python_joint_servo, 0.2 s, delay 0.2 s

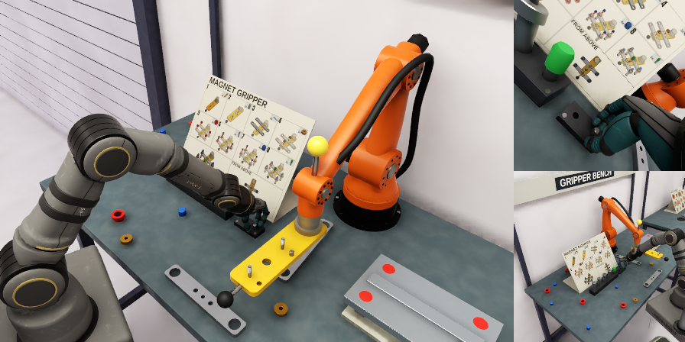R joints 4 31 9 108 31 6 -43, 550 70 25, 0 0 -100, 96 27 0, 20, tips 13 23 105, 18 56 105, 4 56 105. Torso joints 552. Base. Camera 146 -597 782, 42 68 -60, 86 -52 1
arm.servo_j([0.072, 0.532, 0.165, 1.887, 0.547, 0.111, -0.756])
arm.gripper.move(0.020)
arm.move_thumb(0.013, 0.023, 0.105)
arm.move_index(0.018, 0.056, 0.105)
arm.move_middle(0.004, 0.056, 0.105)
torso.move(0.552)
base.move(0.000, 0.000, 0.000)

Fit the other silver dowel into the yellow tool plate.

arm.servo_j([0.061, 0.535, 0.156, 1.880, 0.546, 0.115, -0.750])
arm.move_thumb(0.013, 0.023, 0.104)
